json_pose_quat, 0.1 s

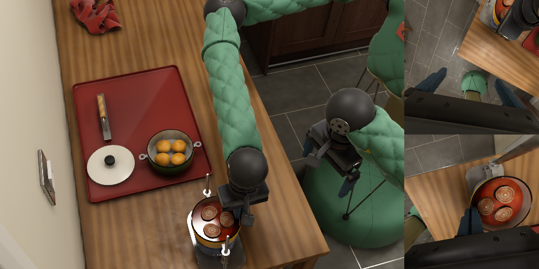R 852 137 117, 1 -1 -100, 96 -27 1, 4. L 694 217 287, 0 0 -100, 0 -100 0, 110. Camera 1200 533 1153, -31 -50 -81, -86 52 0
{"right": {"position": [0.852, 0.137, 0.117], "rotation": [0.006, 0.796, 0.605, 0.001], "gripper": 0.004}, "left": {"position": [0.694, 0.217, 0.287], "rotation": [0.000, -1.000, 0.000, 0.001], "gripper": 0.110}}

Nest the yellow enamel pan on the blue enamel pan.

{"right": {"position": [0.852, 0.137, 0.115], "rotation": [0.009, 0.796, 0.605, 0.003], "gripper": 0.000}}
